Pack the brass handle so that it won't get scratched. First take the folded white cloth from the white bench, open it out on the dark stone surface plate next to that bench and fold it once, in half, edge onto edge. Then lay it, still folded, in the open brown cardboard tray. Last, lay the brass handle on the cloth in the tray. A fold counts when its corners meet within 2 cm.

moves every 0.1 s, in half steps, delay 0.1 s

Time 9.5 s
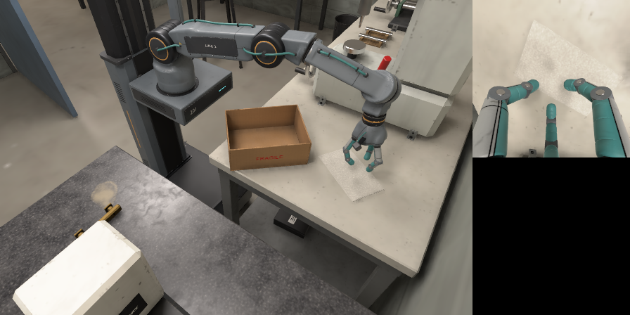C547 R593679410505599486467515593047t500469647i527516647m473516647e522605456

R500528500
R500538500
R500538498500498498500
R500526498
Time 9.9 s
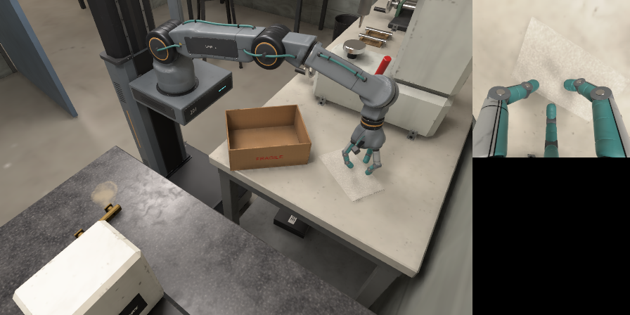C547 R593684410505599485467516593047t500469647i527516647m473516647e522606456

hold
hold
R498500500
hold
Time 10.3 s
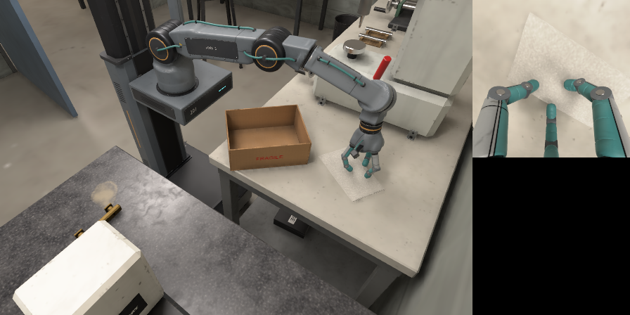C547 R593687410506599485466516593047t500469647i527516647m473516647e522608456

R498498500
R498498500
R498502500
R498504500
R498508500
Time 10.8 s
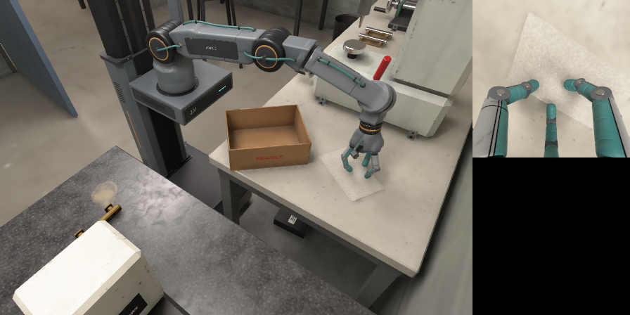C547 R593687410506599485466516593047t500469647i527516647m473516647e522608456

R498508500
R498508500
R498498500
Ri499500500
hold
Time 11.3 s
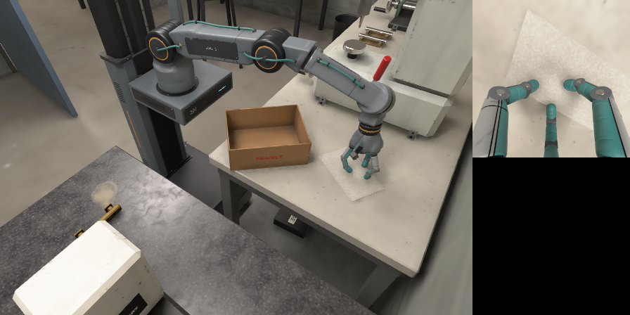C547 R593688410506599485466516593047t500469647i527515647m473516646e522609456

hold
Rm500500501
hold
hold
hold
R498502498
hold
R498504498
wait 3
R498504500t500509500i493496500m507496500
Rt500512500i490494500m511494500
R496504503t500513500i490494500m511494500
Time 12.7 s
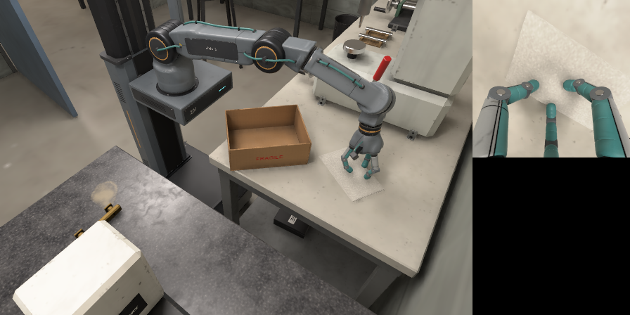C547 R593688410506599485466516593042t500471647i525515647m475514647e522609456

Rt500504500i494497500m506497500
R497504505t500508496i489494495m511495495
R497504505t500504500i495498500m505499500
R497502505
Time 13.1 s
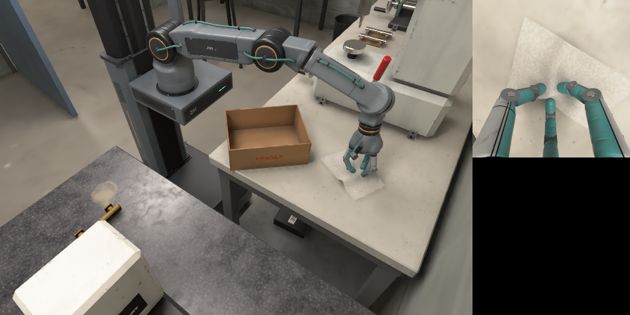C547 R593689410506599485467516593019t500483646i516509646m484507646e522608456

R497498505t500500501i498499500m502500500
R497504505t500512494i485492492m515493492
R497504505t500518490i478488486m521489486
R497502505t500511494i485492491m514493492
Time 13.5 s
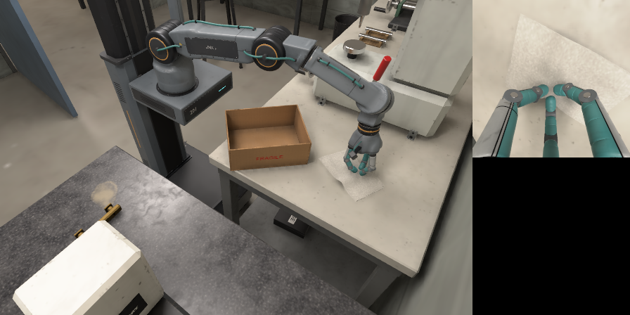C547 R593689410506599485467516593005t500489645i510505644m491504644e522607456

R497500505t500504499i493497497m507497497
R497502505t500501500i497499499m503499499
R498506502t500500501i499500500m501500500
Ri500501501m500501501
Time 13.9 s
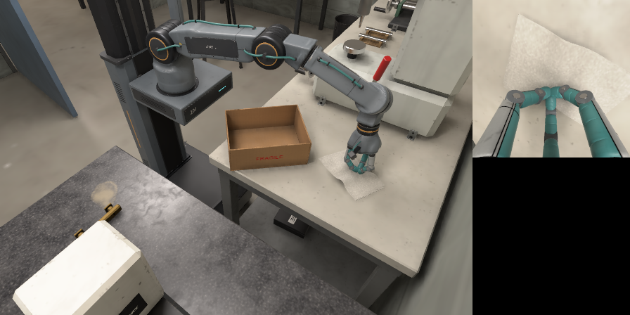C547 R593690411506599485466516593000t500491644i506503643m494503643e522606457

R498506500t500499501i501502502m499502502
Ri502502502m498502502
hold
Rt500499500i502503502m498502502
Ri503503502m497502502
hold
Rt500489500i487494491m513494491
Ri486493490m514493490
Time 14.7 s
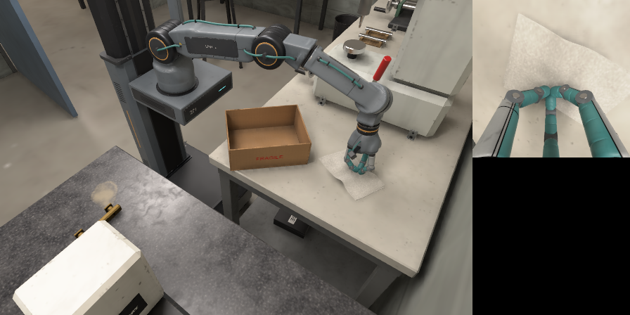C547 R593690411506599485467516593001t500489645i507502644m494503643e522606457

Rt500487501i486494490m514494490
Rt500484502i485496490m514495490
Rt500484502i485497490m515496490
Rm515497490
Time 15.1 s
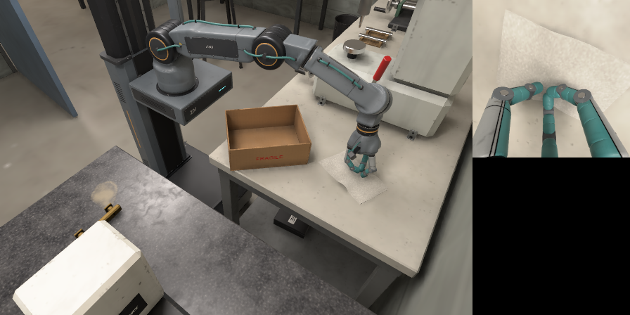C547 R593690411506599485467516593010t500473646i505497641m495497641e522607457

Ri485497490
Rm516498490
Ri484498490
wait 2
R494486501
R492472499
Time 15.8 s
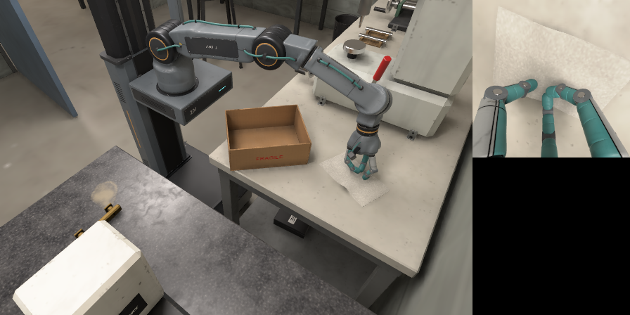C547 R593690411506599485466516593015t500466646i505496640m495496640e522607457

R490460500
R488456500t500499500m516498490
R488458500
R490470500
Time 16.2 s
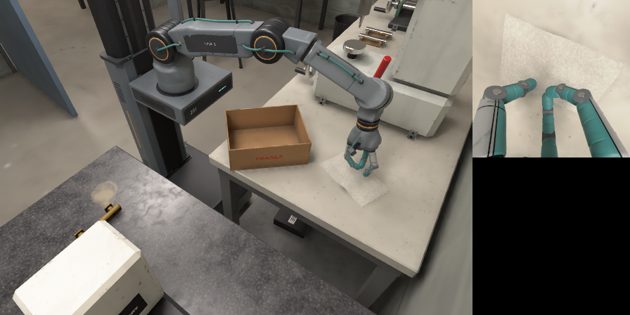C547 R591685411506599485466516593017t500464647i505496640m495496640e521602457

hold
hold
R498494500
R498498500
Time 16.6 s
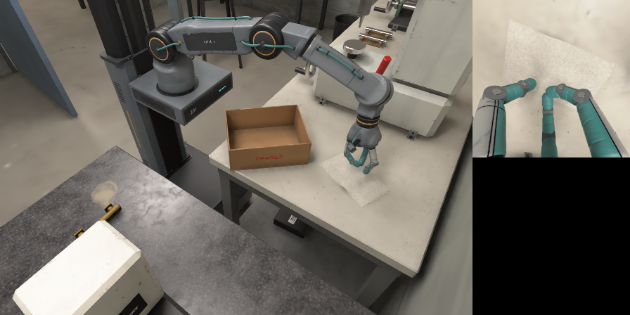C547 R591682411506599485466516593017t500464647i505496640m495496640e520598457

R498492500
R496486501
R496484501
R496488501
R496494501
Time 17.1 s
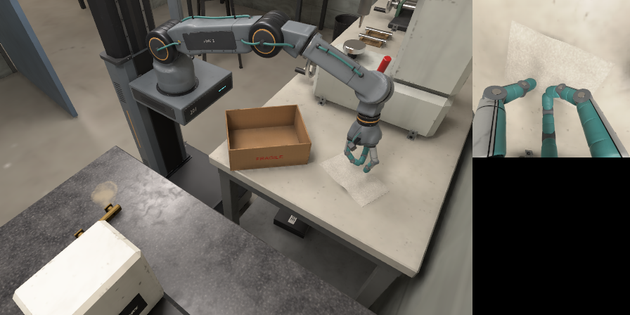C547 R590681411506599485466516593017t500464647i505496640m495496640e520597457

hold
hold
R500500498496496499500t500506500i491501494m508501494
R501500496491492495500t500498500i528519506m472519506
R501502494487488494500i528522506m471522507
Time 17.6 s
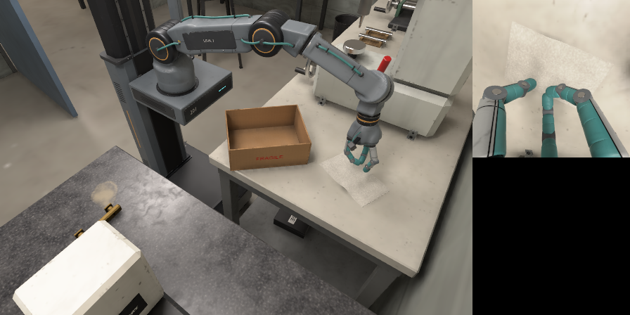C547 R590681411506599485466516593016t500466647i505496640m495496640e520597457

R501502492485488492500i526519506m475519506
R503502491485486492500i511510501
R503504491485486492500i504504500
R503506491485486494500i501501500
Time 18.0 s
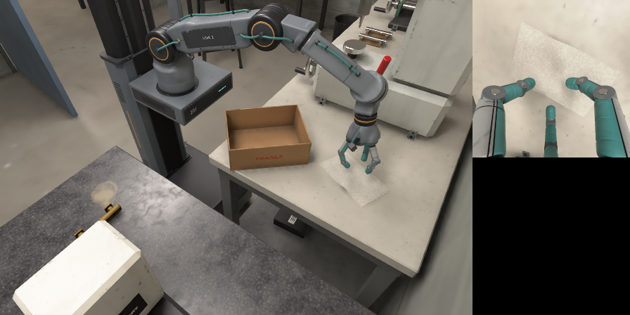C547 R591681410511597478461525589059t500462647i532518647m468518647e519592458

R501512494485488494500
R501520496489490496500m501500500
R500524498i499500500
R500518498
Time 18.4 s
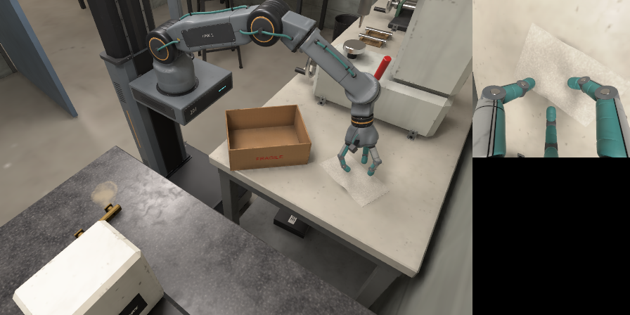C547 R592683408516594471455533583061t500462647i534519647m467519647e519590459

hold
R498502500
hold
hold
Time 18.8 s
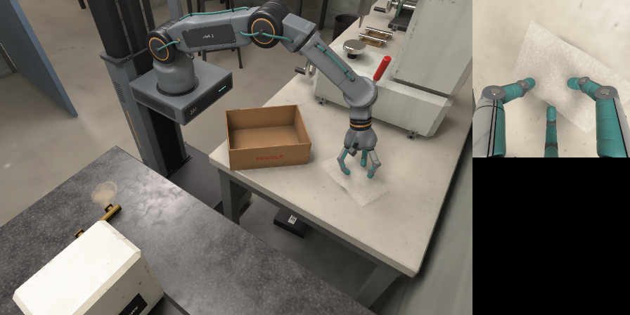C547 R592686408516594470455534582060t500462647i533519647m468519647e519591459

hold
R498500500
R498502500
R498506500
R498508498
R498508498
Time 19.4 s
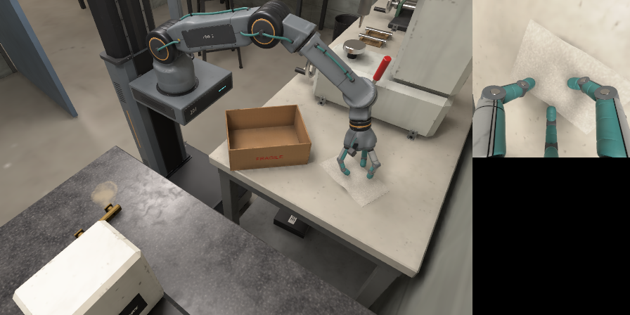C547 R592687408516594470455534582060t500462647i533519647m468519647e519592459

R498508500m499500500
R498496500
R498496500
hold
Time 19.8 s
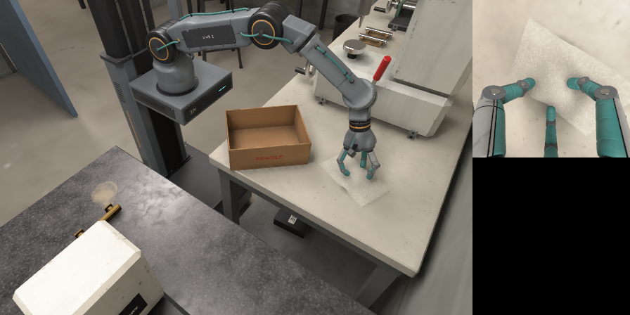C547 R592687408517594470455534582059t500462647i533518646m468518646e520592459

Rm499502500
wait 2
Rm499501501
R498502500
R498506500498498500500
R498510500
R498512500
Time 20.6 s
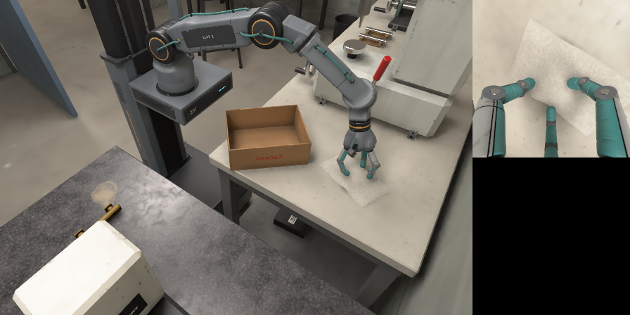C547 R592687408517594470454534582060t500462647i533519646m467519646e520592459

R498510498500500500500
hold
Ri500501501
Ri501502501m499503501
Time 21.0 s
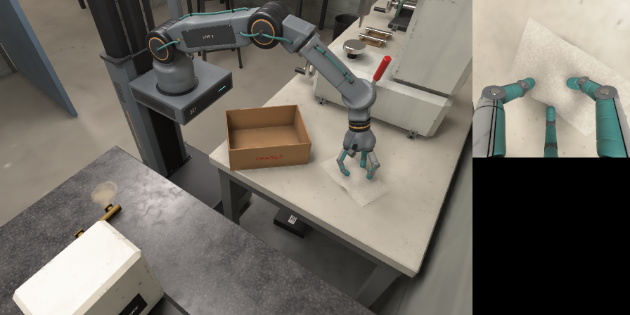C547 R592688408517594470454534582059t500462647i533518646m467518646e520592459

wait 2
Rt500507500i494498501m505499501
R498508500t500512500i490495500m510495500
Rt500512500i490495500m510495500
R496508503t500504500
Rt500507498i490496497m509497498
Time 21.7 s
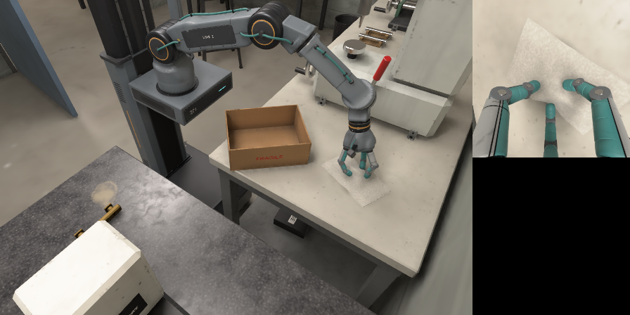C547 R592688408517594470454534582040t500473647i525513646m475513646e520592459

R496506503t500517493i479490490m520491491
R496506503t500525488i471485482m529486483
R496504503i477487486m523488486
R497502505t500510496i487493494m513494494
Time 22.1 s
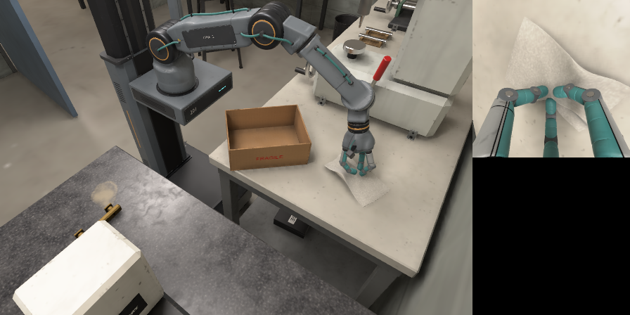C547 R591689408517594470454534582006t500488641i509505640m490504640e520592459

R496506503t500503500i495499499m508498498
R496508503t500499502i500504502m504499500
R496510503t500498502i501504503m502500501
R497512505t500498502i502505504m500501502
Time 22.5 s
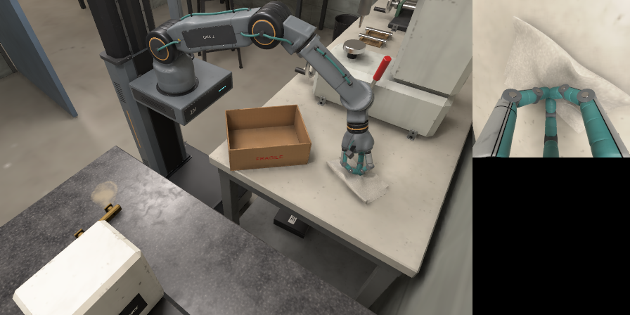C547 R591690409517594470454535582002t500490642i506500639m491504641e520592460

Rt500498502i503505504m499502503
R496510501t500498502i503506504m497504504
Ri504506503m496505504
Rt500498501i504507503
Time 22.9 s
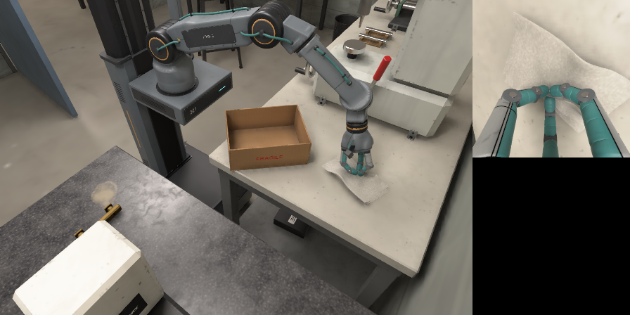C547 R591690409517594470454535582006t500486645i510501642m491503641e520592460

hold
Ri504507504m495505505
Rt500499501
Rt500496501i501505503m498504504
R496510501t500487501i485496491m514494491
Rt500482503
Rt500481502i485496490m514495490
Rt500480501i485498490m515497490
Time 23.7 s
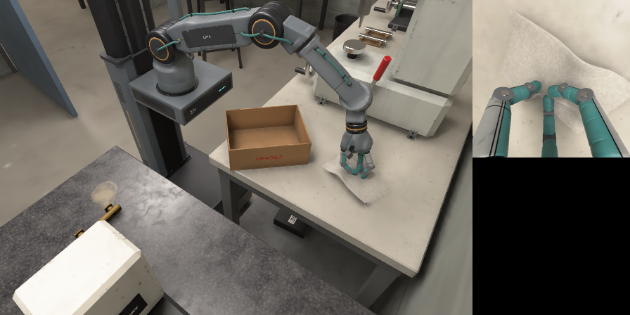C547 R591691410517594470454534582014t500470648i508497640m493498639e520592460

Rt500482500i484498490m515497490
Rt500482499i484498490
Rt500486498m515498490
R500500498t500491498i484499490
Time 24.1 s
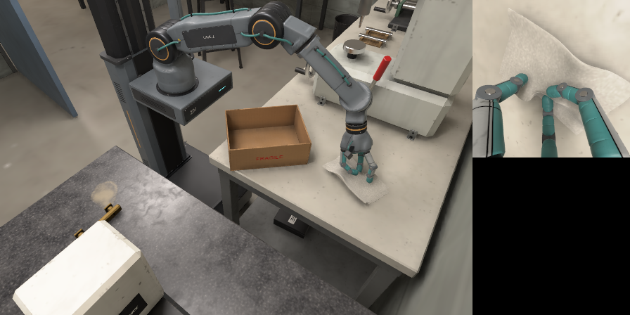C547 R591691410517594470454534582030t500447648i507496639m493497638e520592460

Rm515498490
Ri484499490m515498490
hold
Ri484499490
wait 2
R496484499
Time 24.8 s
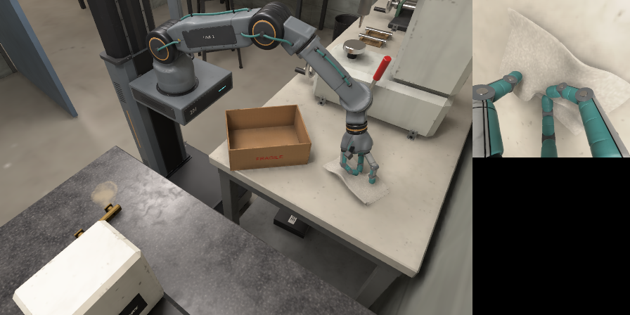C547 R591691409517594470454534582034t500440646i507496638m493497637e520593460

R491472497
R489458498m515498490
R488456498
R488456498
